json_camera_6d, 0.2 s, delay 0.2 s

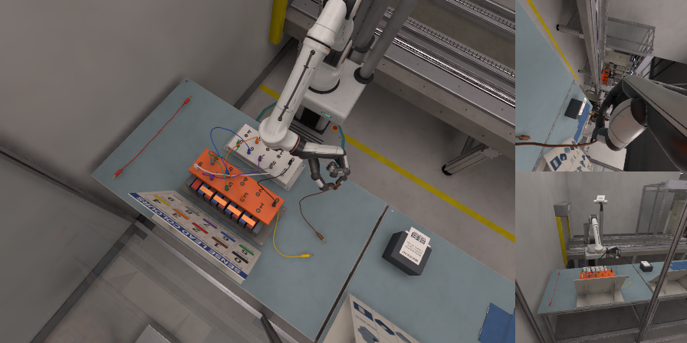R 269 53 963, 41 90 15, 88 -43 18, 0, tips 24 51 155, 26 78 158, 9 62 94, -14 59 84, -31 58 76. Base. Camera 1113, 5 -35 -94
{"arm": {"position": [0.269, 0.053, 0.963], "rotation": [-0.227, -0.055, 0.972, 0.882, -0.435, 0.181], "gripper": 0.000, "thumb": [0.024, 0.051, 0.155], "index": [0.026, 0.078, 0.158], "middle": [0.009, 0.062, 0.094], "ring": [-0.014, 0.059, 0.084], "little": [-0.031, 0.058, 0.076]}, "base": [0.000, 0.000, 0.000]}

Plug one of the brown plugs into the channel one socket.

{"arm": {"position": [0.258, 0.012, 1.008], "rotation": [-0.229, -0.059, 0.972, 0.882, -0.436, 0.182], "gripper": 0.000, "thumb": [0.025, 0.055, 0.154], "index": [0.027, 0.073, 0.155], "middle": [0.009, 0.063, 0.094], "ring": [-0.015, 0.059, 0.084], "little": [-0.030, 0.058, 0.076]}, "base": [0.000, 0.000, 0.000]}
